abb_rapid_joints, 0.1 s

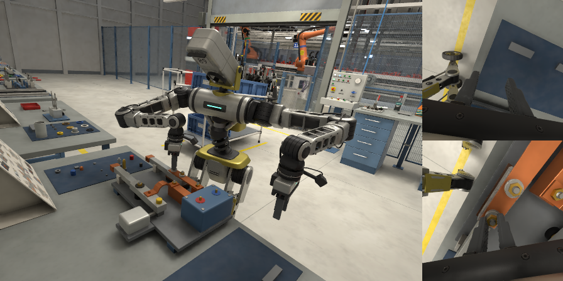R joints 67 33 -81 133 -107 100 156, 277 -83 112, 0 0 -100, 86 51 0, 16. L joints 118 79 -121 105 -86 85 -72, 389 413 167, 0 0 -100, 100 -9 0, 45. Torso joints 426. Base. Camera 1031 489 588, -83 -44 -34, -50 86 10
T_ROB_R: MoveAbsJ [67.0,32.9,-81.2,132.6,-107.1,100.0,155.8], vmax, fine, tool0;
T_ROB_R: g_MoveTo 16.4;
T_ROB_L: MoveAbsJ [117.8,79.2,-121.5,104.6,-86.0,84.9,-71.5], vmax, fine, tool0;
T_ROB_L: g_MoveTo 45.5;
Set_torso [426.4];
Set_base [0.0,0.0,0.0];

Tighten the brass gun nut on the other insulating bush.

T_ROB_R: MoveAbsJ [66.9,32.9,-81.2,132.6,-107.1,100.0,155.7], vmax, fine, tool0;
T_ROB_R: g_MoveTo 12.5;
Set_base [0.2,0.0,0.0];
